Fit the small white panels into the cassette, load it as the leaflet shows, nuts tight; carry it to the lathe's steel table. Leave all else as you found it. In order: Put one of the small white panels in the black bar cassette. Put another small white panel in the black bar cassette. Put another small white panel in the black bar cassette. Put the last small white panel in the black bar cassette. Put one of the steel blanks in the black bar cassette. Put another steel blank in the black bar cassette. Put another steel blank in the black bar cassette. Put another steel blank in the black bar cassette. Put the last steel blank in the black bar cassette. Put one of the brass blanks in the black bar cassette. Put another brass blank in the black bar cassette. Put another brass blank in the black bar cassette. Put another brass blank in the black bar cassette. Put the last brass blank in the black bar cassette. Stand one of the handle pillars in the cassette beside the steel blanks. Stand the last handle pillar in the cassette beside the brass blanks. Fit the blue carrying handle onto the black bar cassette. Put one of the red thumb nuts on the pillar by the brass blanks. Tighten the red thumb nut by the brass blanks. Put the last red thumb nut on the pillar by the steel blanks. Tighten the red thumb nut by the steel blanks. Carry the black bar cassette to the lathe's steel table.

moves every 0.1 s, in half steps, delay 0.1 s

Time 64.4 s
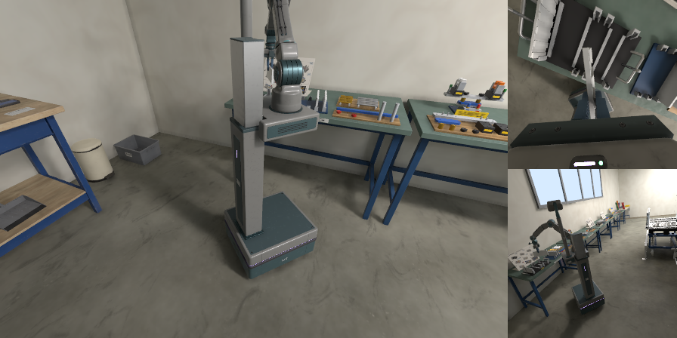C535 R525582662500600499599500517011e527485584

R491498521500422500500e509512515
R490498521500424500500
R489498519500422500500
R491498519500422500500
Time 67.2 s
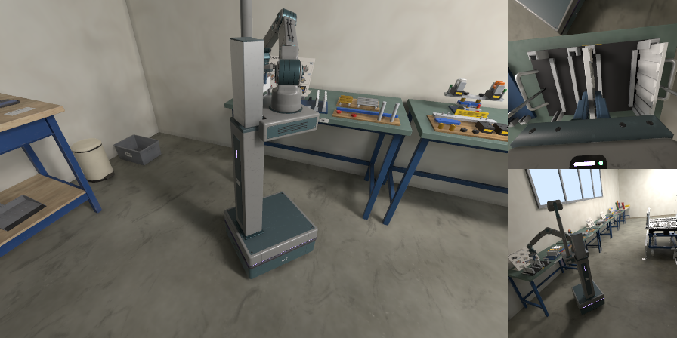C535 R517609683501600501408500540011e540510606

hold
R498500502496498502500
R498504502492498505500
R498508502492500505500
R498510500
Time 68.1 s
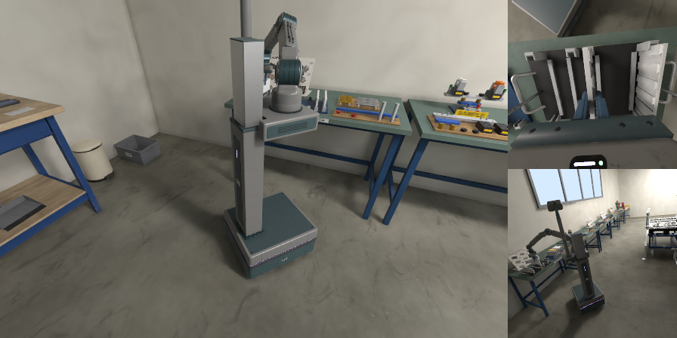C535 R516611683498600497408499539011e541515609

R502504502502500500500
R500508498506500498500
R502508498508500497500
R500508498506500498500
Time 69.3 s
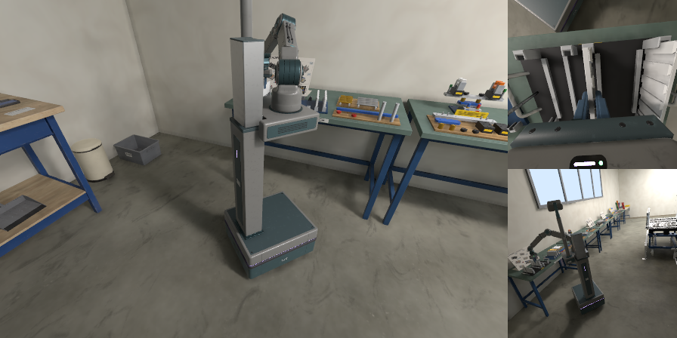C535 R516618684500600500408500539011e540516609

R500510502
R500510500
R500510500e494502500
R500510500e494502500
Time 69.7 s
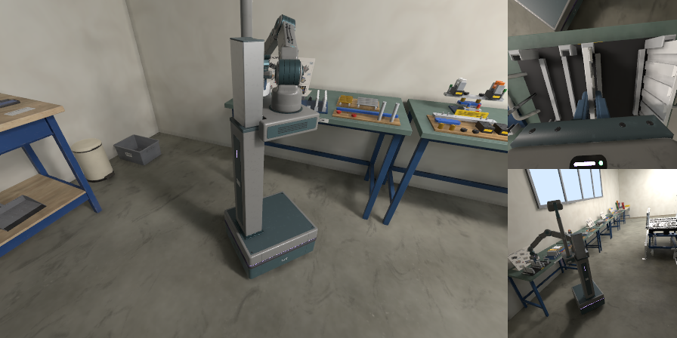C535 R516620683500600501408500539011e540517610

R500508500e496504502
R500510500
R500512500
R500512500
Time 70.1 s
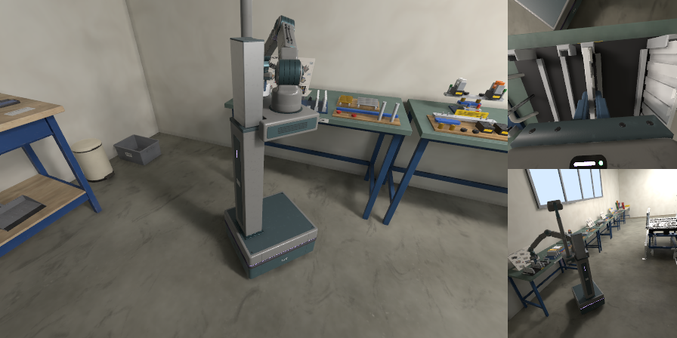C535 R516622683500600501408500539011e539518610

R500510500
R500510500
R500508500
hold
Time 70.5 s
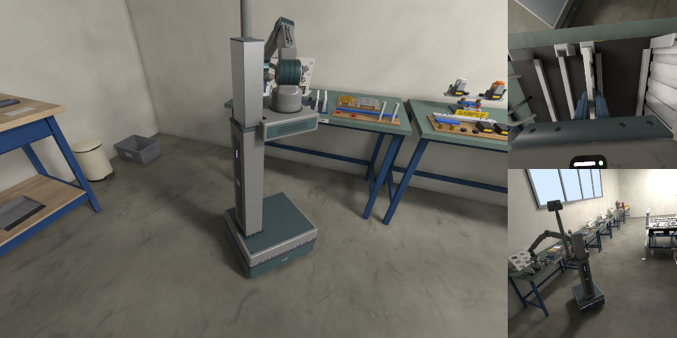C535 R516625683500600501408500539012e539520611

hold
R500500500
hold
hold
hold
R500498500
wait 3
R500500500500500500518
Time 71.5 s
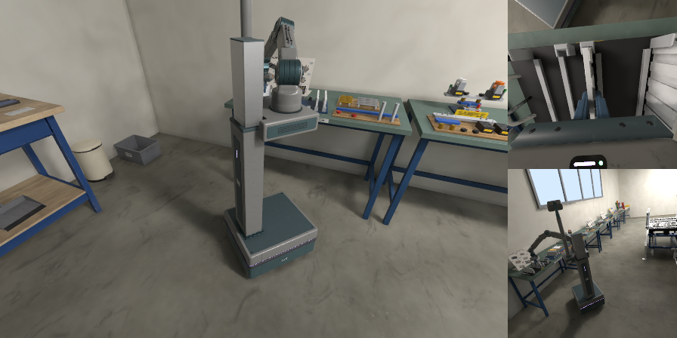C535 R516625683500600501408500539011e539520611

hold
hold
hold
hold
R498480498
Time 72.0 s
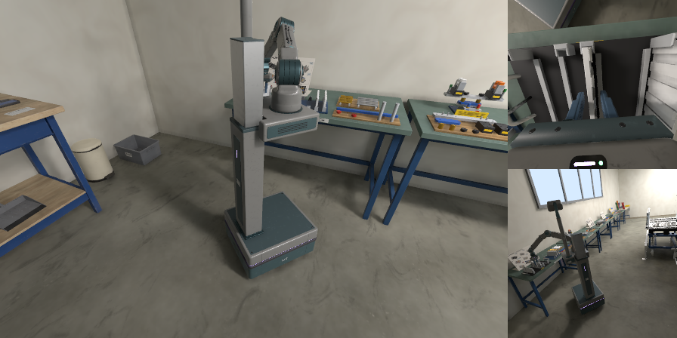C535 R516625684500600501408500539029e539520611

R496454496
R500420496
R506398496
R523398492500514500500
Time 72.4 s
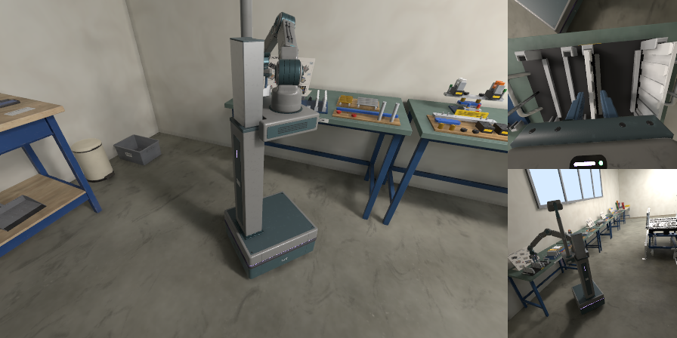C535 R516613683500600501408500539029e539514608

R545414487500534500500
R567448479498556500500
R580480476498570500500
R584498474500578500500
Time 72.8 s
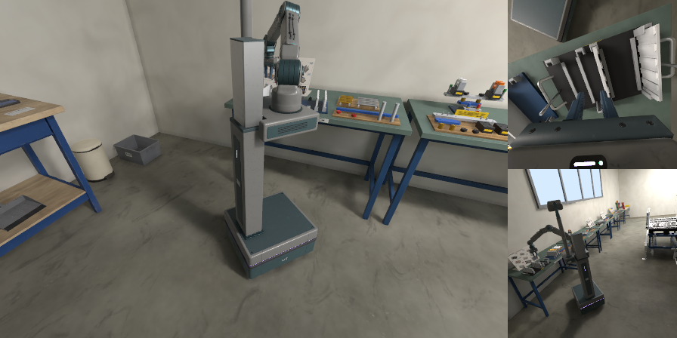C535 R527598680500600501423500564029e543503601

R584500472500580500500
R584500472500580500500e512474477
R588500473500580500500
R588498473500580500500
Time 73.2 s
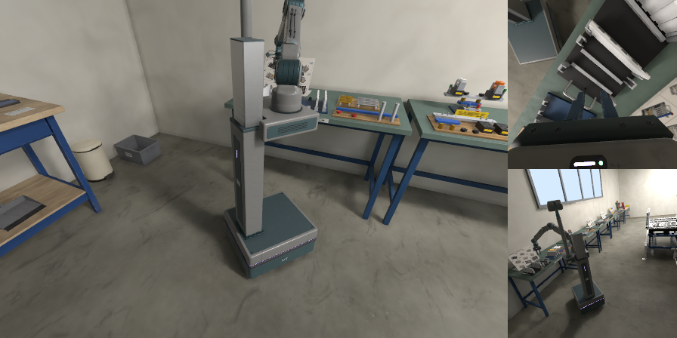C535 R545598673501600501472499596029e548497596

R592498469498578500500
R590498471498578500500
R586500474500580498500
R584500476500580498500
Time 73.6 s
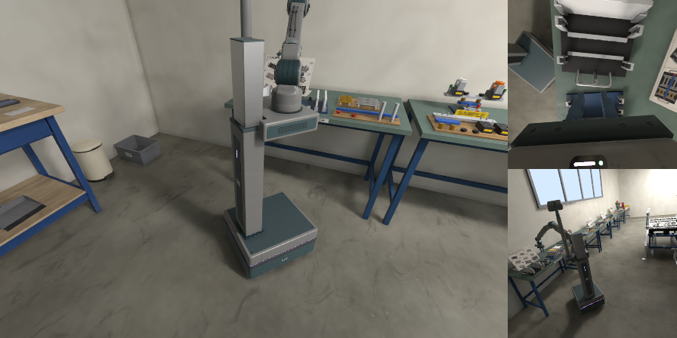C535 R564598666501600500530500596029e552493592

R584498474500580500500
R588496471500580500500e512498495
R590496469498578500500
R588496471498578500500
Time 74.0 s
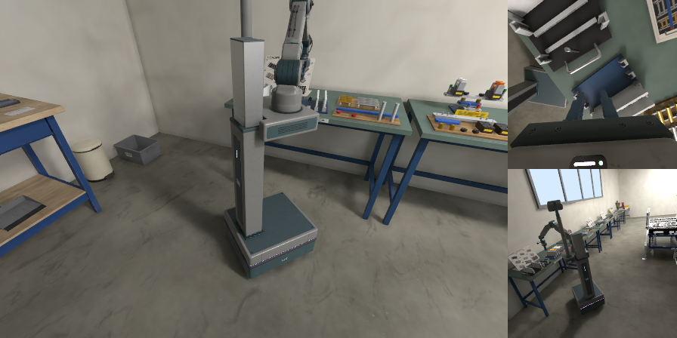C535 R582597660501600500578500563029e555492590

R590498471500580500500
R588500473500580500500
R582498474500578500500
R571508479500568498500
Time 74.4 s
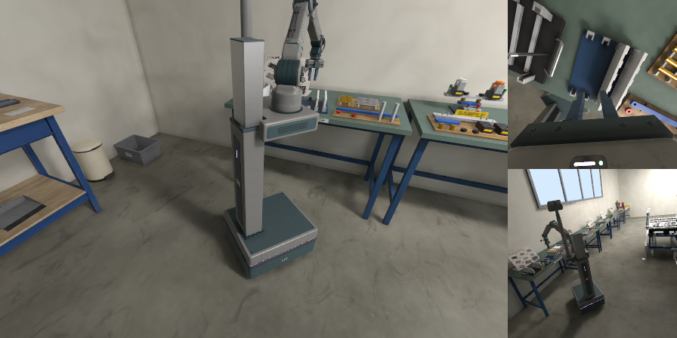C535 R599597654500600499600500509029e559493590

R557524482500554498500
R535544489500534500500
R522558494500514500500e512530523
R510562497
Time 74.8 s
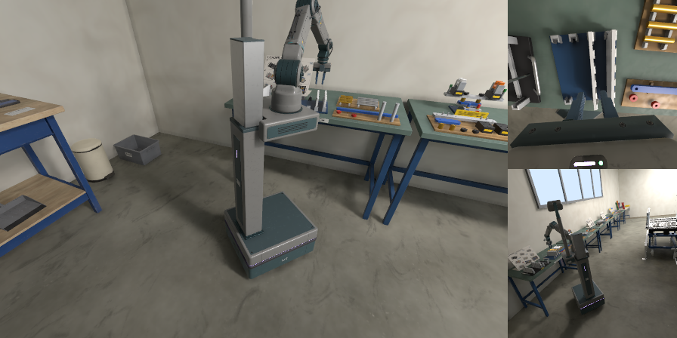C535 R609603650500600499597500475029e563497592

R502558498
R500538498
hold
R500500500
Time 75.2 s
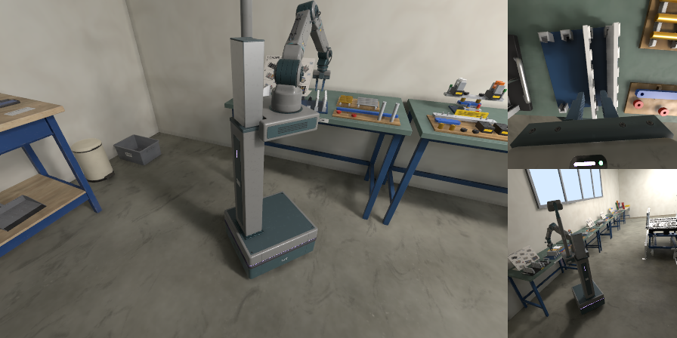C535 R610613650500600499597500475029e565502596

hold
hold
R500514498
R502528496
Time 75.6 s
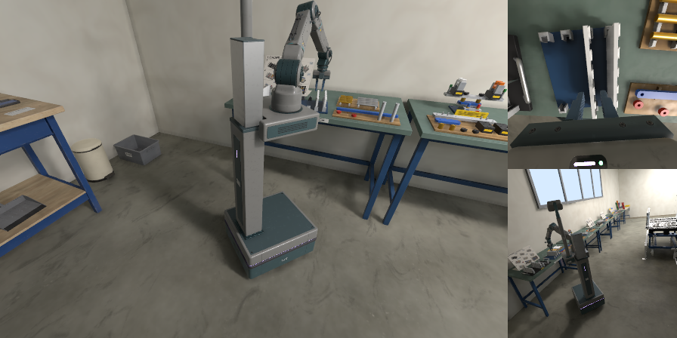C535 R610613650500600499597500475029e565502596

R502536498
R502532500500502500500
R500530500
R500526500
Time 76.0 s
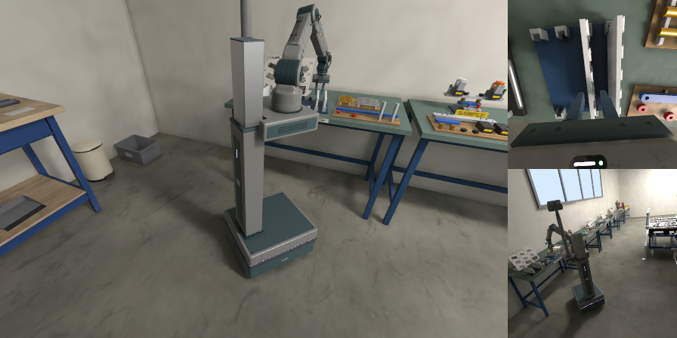C535 R610620650500600498597500475029e567506598

R500516500
hold
hold
hold
R500500500500500500470
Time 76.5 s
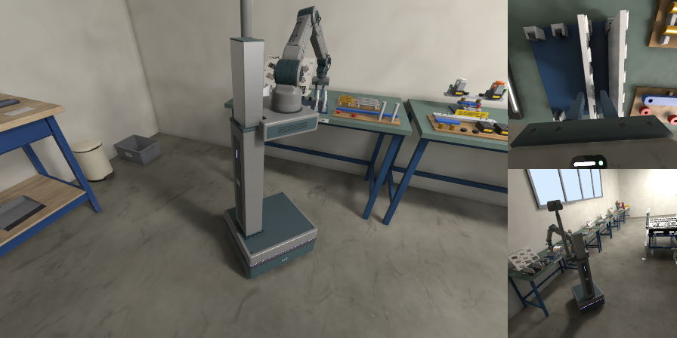C535 R610623650500600499597500475029e568508599

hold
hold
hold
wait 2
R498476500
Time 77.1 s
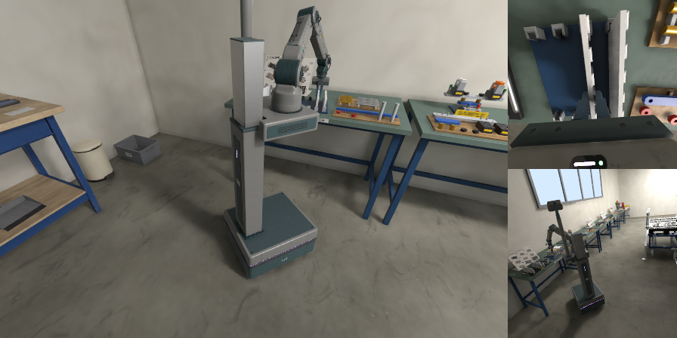C535 R610623650500600499597500475011e568508599

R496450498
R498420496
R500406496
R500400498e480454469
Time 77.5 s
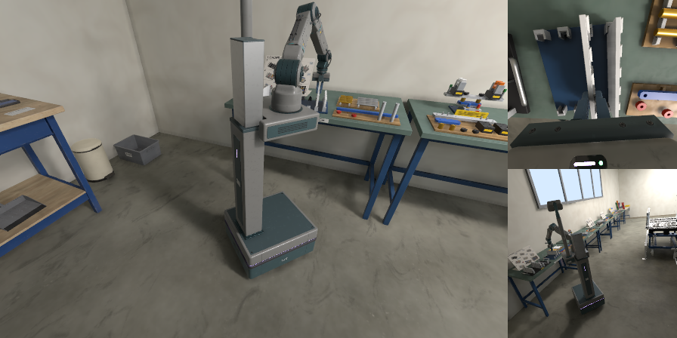C535 R610614649500600499597499475013e566502596

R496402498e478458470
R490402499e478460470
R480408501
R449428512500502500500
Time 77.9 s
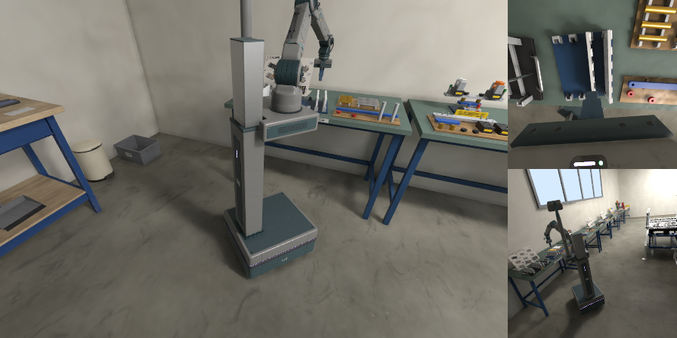C535 R609593649500600499597500475000e561493589

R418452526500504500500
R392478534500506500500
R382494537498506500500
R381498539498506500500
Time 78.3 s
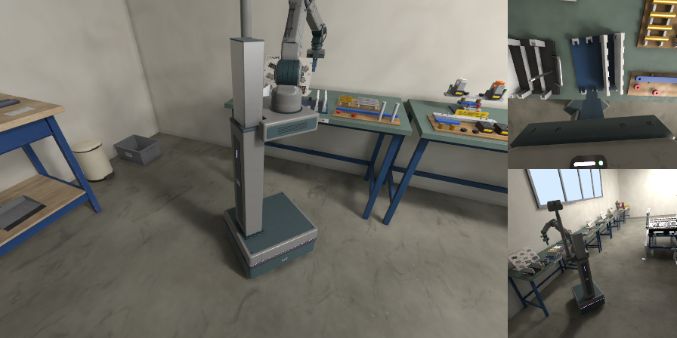C535 R594582654500600499596500472000e552487586

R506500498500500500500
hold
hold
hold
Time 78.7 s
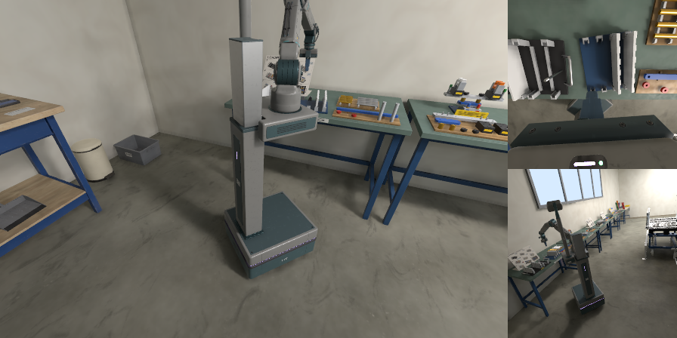C535 R588582656501600499596499471000e550487586

hold
R502500500500500500540
R506500498500500500540
R500500500500500500540
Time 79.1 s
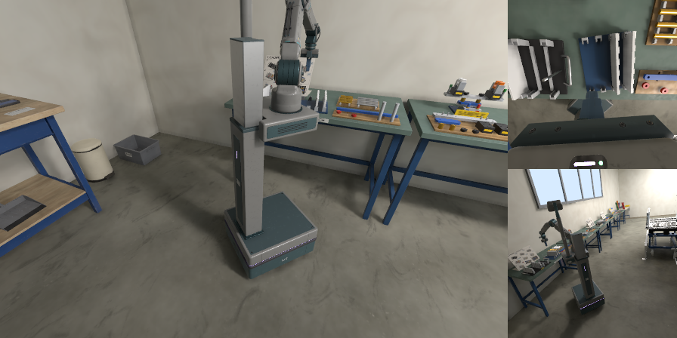C535 R588582656500600499596499471012e550487586

R498500502500500500540
R500500500500500500540
R500500498500500500528
hold
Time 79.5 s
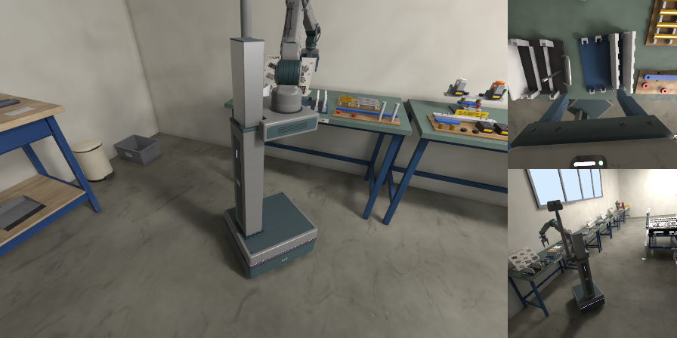C535 R588582656500600499596499471092e550487586

hold
hold
hold
R520512497500500500460
R539526491500498500460
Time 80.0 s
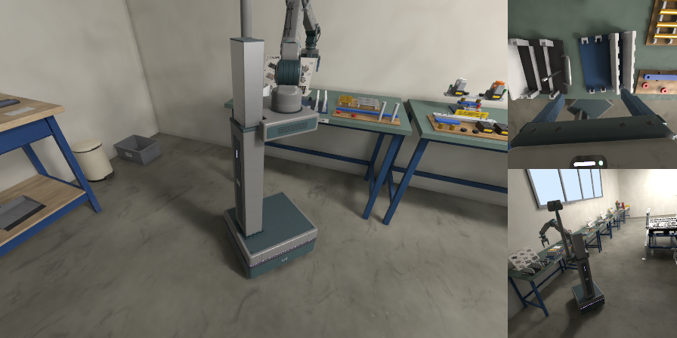C535 R588582656500600499596499471107e550487586

R561538483500496502460
R573546479500496502462
R572556477
R563562479502498500500
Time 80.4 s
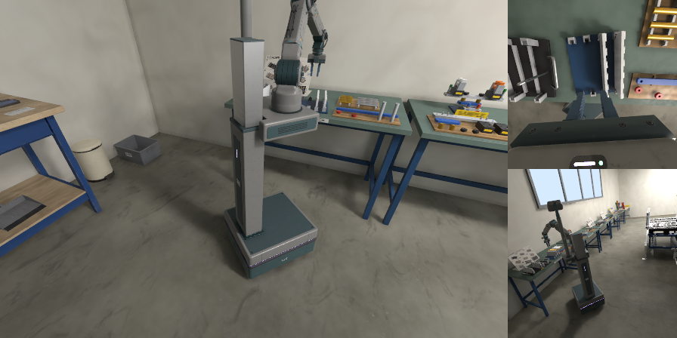C535 R601591652499600499596500473029e557491588

R545560487502498500500
R529556492500498500500
R516556497e512530521
R508556499
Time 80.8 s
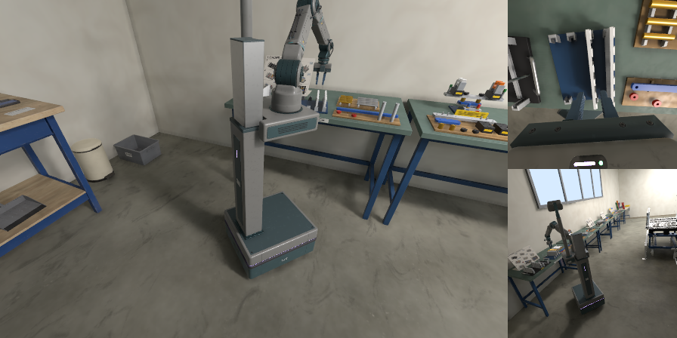C535 R610604649499600499597501474029e564496592

R502550502
R500540502
R498522500
R498506500
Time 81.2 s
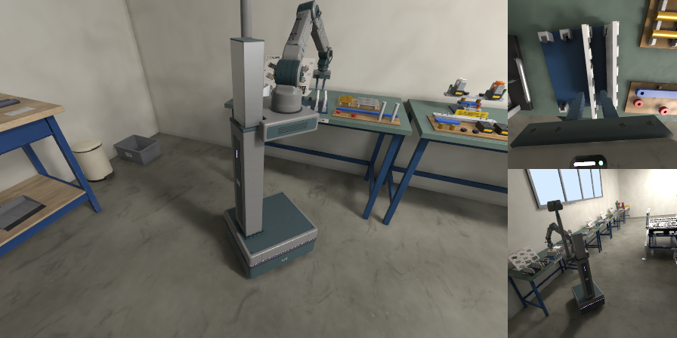C535 R610614650499600499597500474029e566502596

hold
hold
hold
R500518498
R500536498
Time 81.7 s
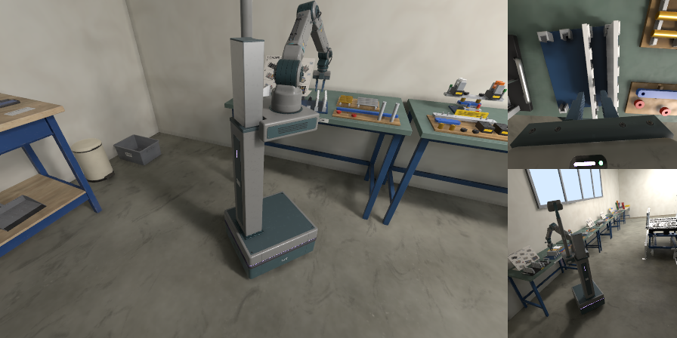C535 R610614650499600499597500474029e566503596

R500544498
R500540500
R500536498
R502532498
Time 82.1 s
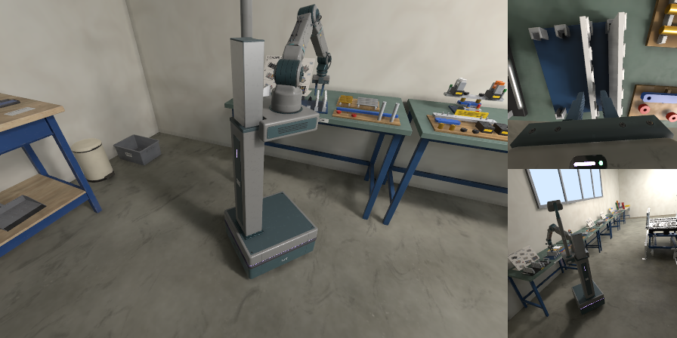C535 R610622649499600499597500474029e568507598

R502520500
R500508500
hold
hold
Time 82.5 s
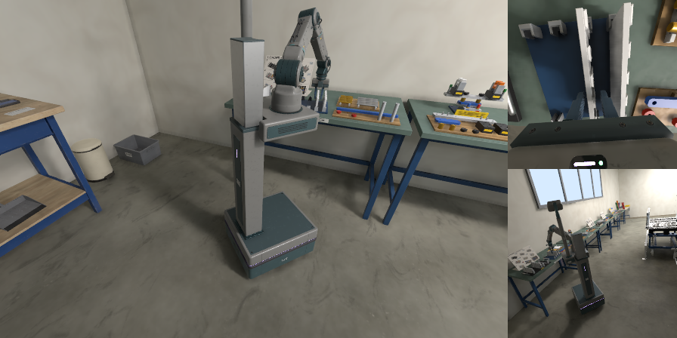C535 R610626649499600499597500474029e569509599

R500500500500500500470
hold
hold
hold
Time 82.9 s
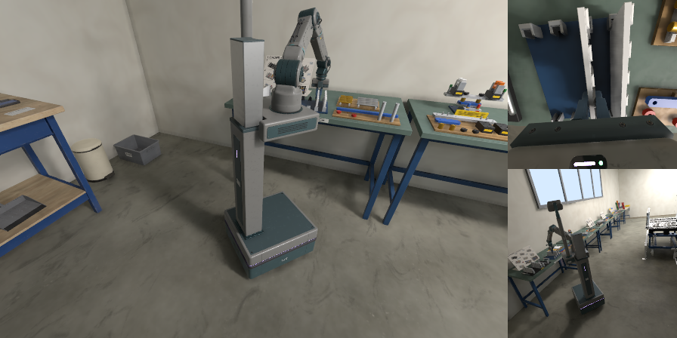C535 R610626649499600499597500474011e569509599

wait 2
R500484498
R502468498
R502458500
R502458502
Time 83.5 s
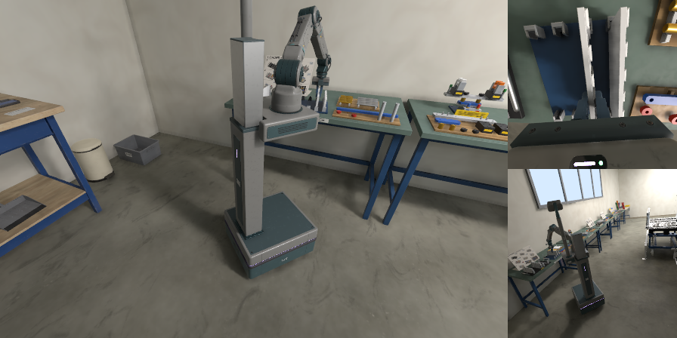C535 R610622649499600499597500474012e568507598

R502452502
R502442500
R500424500
R500408500e478458476
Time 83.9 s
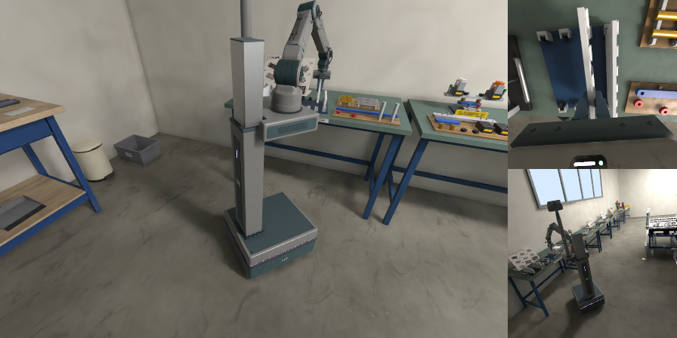C535 R610612649499600499597500474012e567502595

R496400500
R486402503
R461414511500502500500
R433430521500504500500
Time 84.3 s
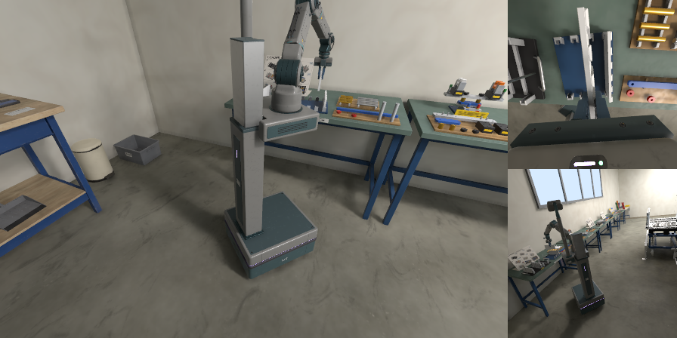C535 R609591650499600499597500474012e562493590

R404460531500504500500
R387486538500506500500
R377500539500506500500
R371502540500506500500
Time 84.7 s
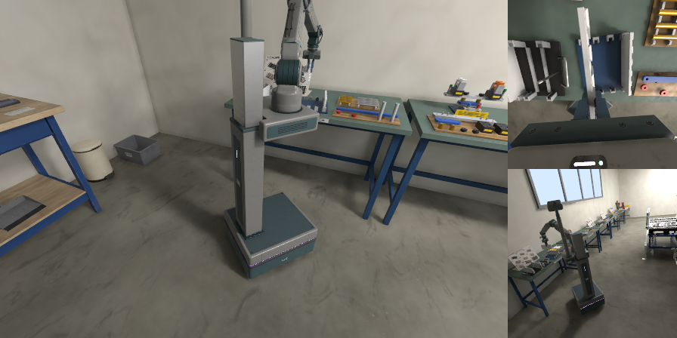C535 R588584657500600499595500470012e552488588

R370502538500506500500
R372502537500506500500e437508511
R374500535502506502500e437510511
R374498535502506502500e441514510
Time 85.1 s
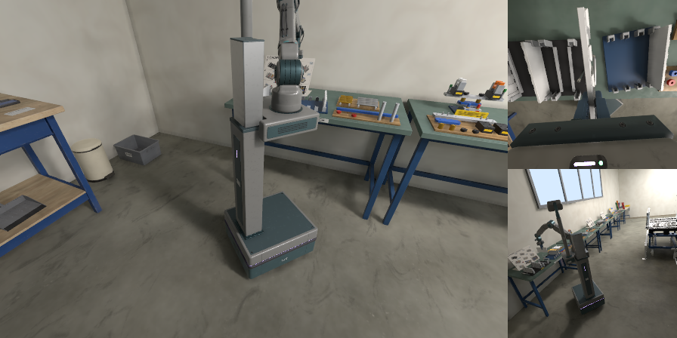C535 R561585665500600499594500466012e539489590

R374500535500506500500
R378506537500506500500
R398518530
R424530524502504500500
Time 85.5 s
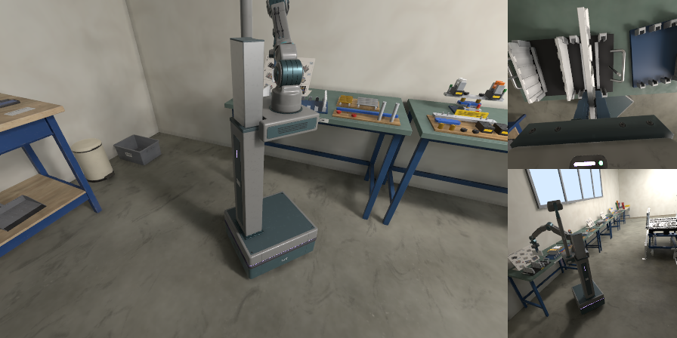C535 R535586673500600499592500462012e527493593

R455544515
R475556510
R490560505
R498560502
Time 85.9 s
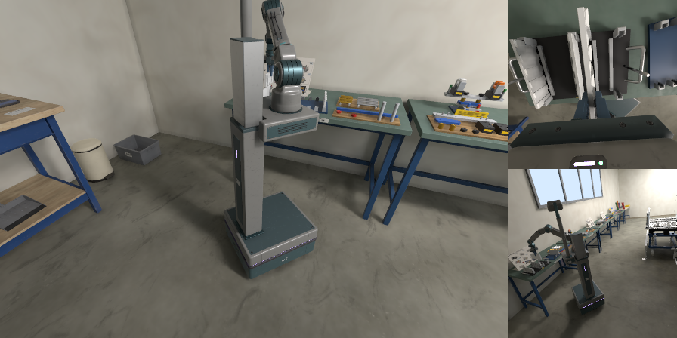C535 R526596676500600499592500461012e521499597

R500556500
R498548500
R500526500
R500506500
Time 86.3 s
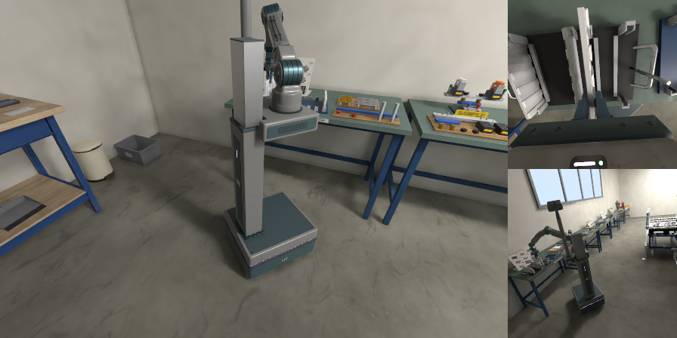C535 R525608677500600499592500461012e521505601

hold
hold
hold
R502502500498500502500
R502506500494500502500
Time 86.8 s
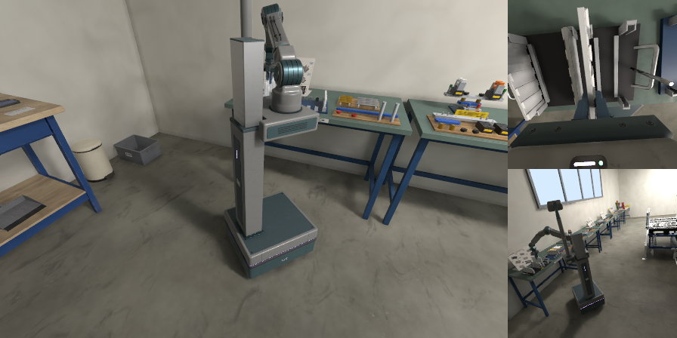C535 R525608677500600499592500461012e521505601

R502510502492500503500
R500510502494498502500
R500510500
R500508500
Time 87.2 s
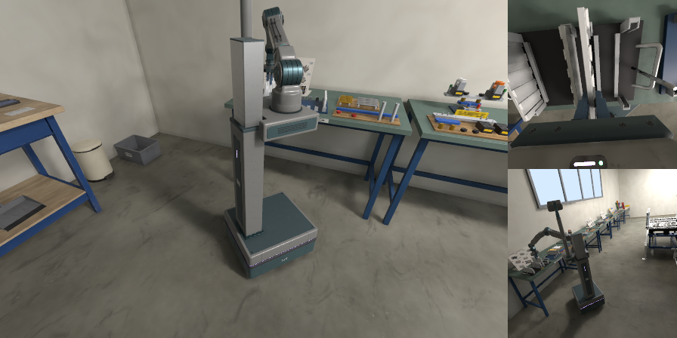C535 R525610677498600495592500461012e522508603

R500506502
R500504504
R502502502
R502504500502500500500
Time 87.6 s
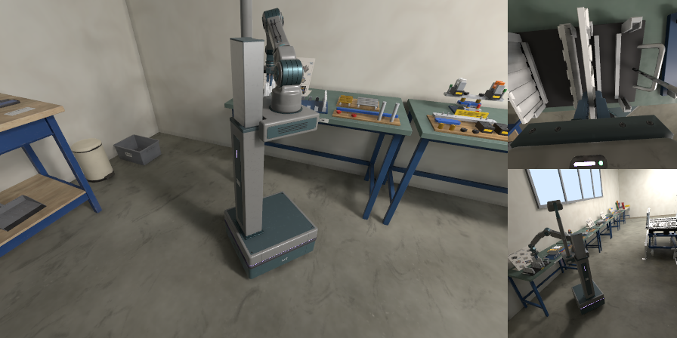C535 R525612678498600495592500461012e522510604

R500508498504500498500
R500510496506500498500
R500510496506500498500
R500510494
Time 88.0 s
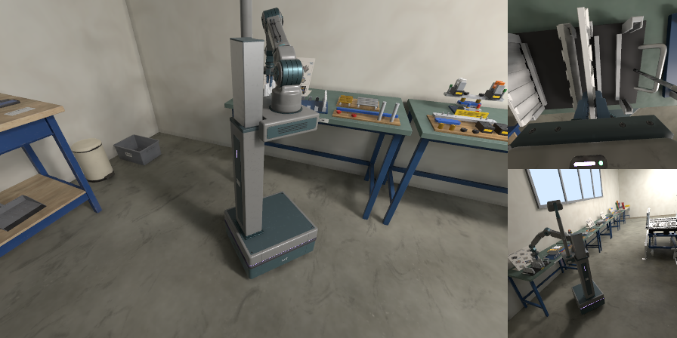C535 R525614677499600498592500461012e522509604

R500508494502500498500
R500510496
R500510498
R500512498
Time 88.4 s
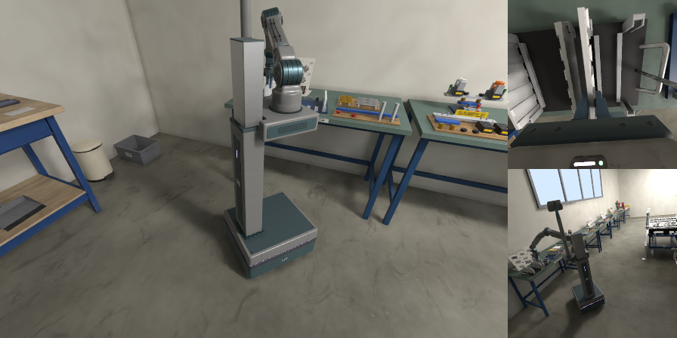C535 R525616677499600500592500461012e521509603

R502512498
R502510498
R502510498
R500510498
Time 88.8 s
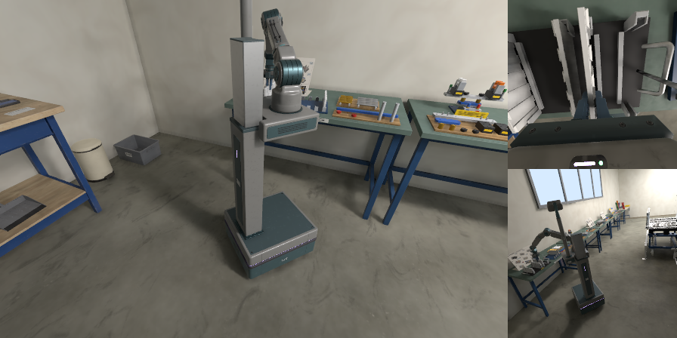C535 R525618677499600499592500461012e521510604

R500512498
R500510498
R500510498
R500510498
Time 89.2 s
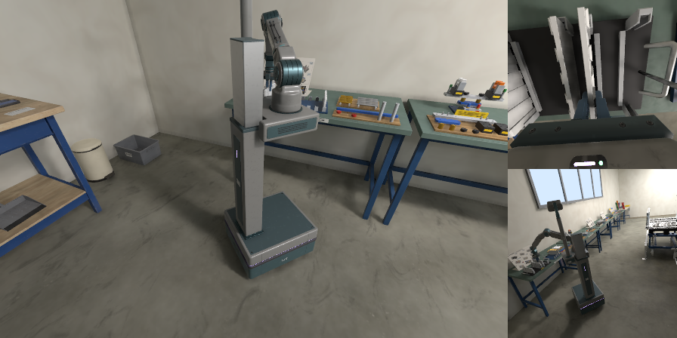C535 R525621677500600499592500461012e521512605

R500510498
R500510498
R502508498
R502508498
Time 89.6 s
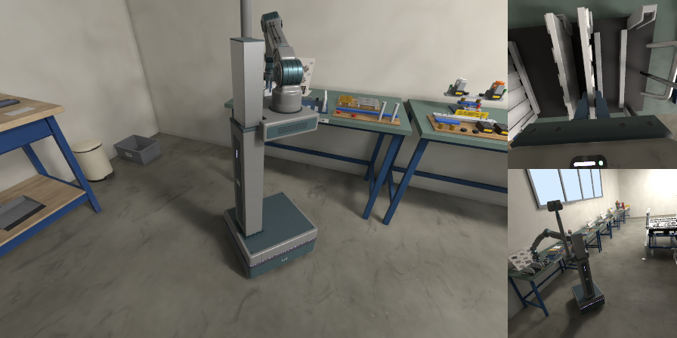C535 R525623677500600499592500461012e521513606

R502510498
R502508498
R502504498
hold
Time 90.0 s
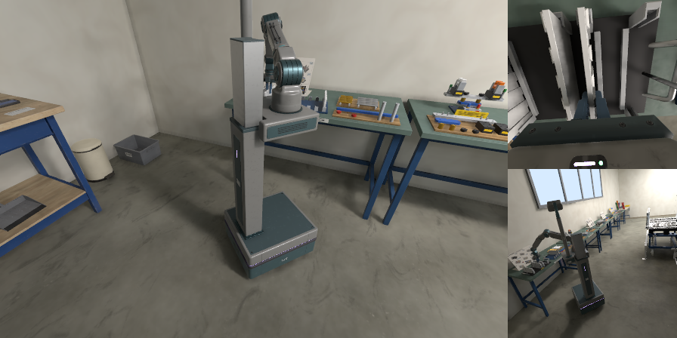C535 R525625677499600499592500461012e521514607

hold
R500500498500500500518
hold
hold
hold
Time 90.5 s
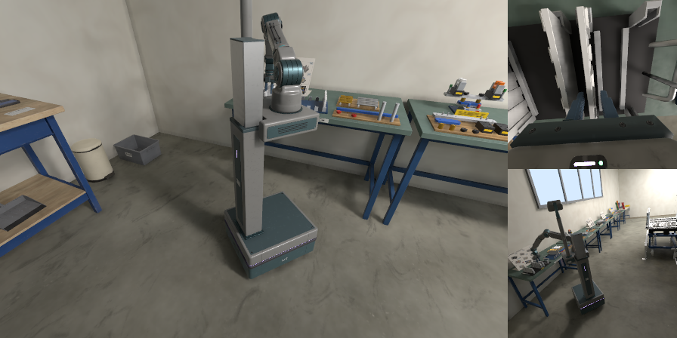C535 R525625677499600499592500461030e521514607

R500488502
R500462502e493482488
R500430500
R498402498
